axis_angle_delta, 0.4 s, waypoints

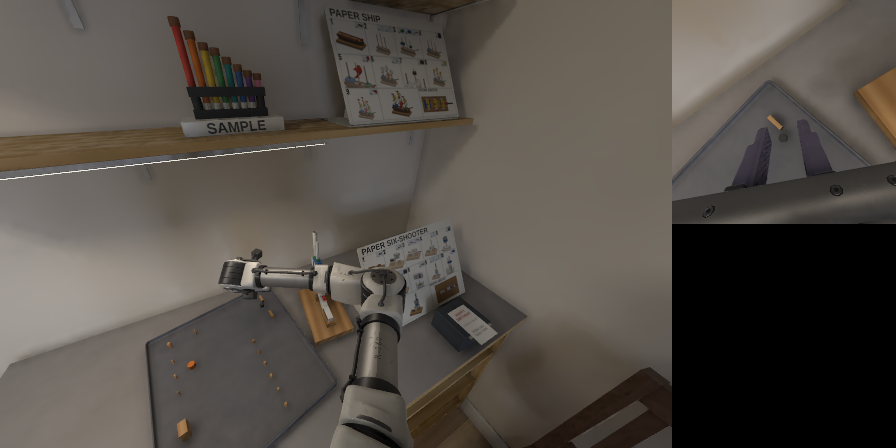R 798 257 105, 57 2 -82, 5 -100 0, 30. Base. Head 0 31. Camera 260 0 690, 85 0 -52, 0 -100 0

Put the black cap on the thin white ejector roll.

position: 0.2 1.3 -4.6; rotation: 0.00 -0.45 -0.89 1.1
base: 0.0 0.0 0.0
head: 0.1 -0.1
